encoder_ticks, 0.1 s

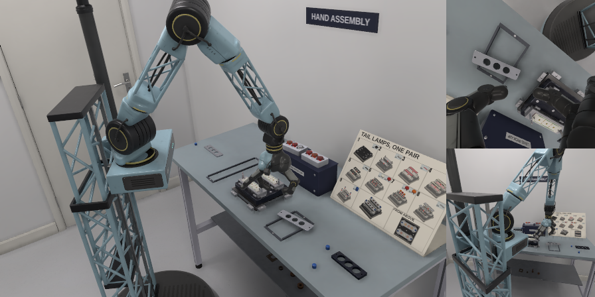R joints 34 35 31 126 -38 28 -123, 568 -67 116, 0 0 -100, -87 49 0, 45, tips 0 -35 158, 30 125 157, 0 33 160, -30 122 159. Torso joints 603. Base. Camera 405 -1268 936, -1 89 -46, 99 -4 -10
2432,2442,2400,3485,1614,2369,645,45,0,-35,158,30,125,157,0,33,160,-30,122,159,603,0,0,2048

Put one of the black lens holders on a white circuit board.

2435,2450,2376,3458,1644,2375,697,45,0,-36,158,30,125,157,0,33,160,-30,125,156,603,0,0,2048
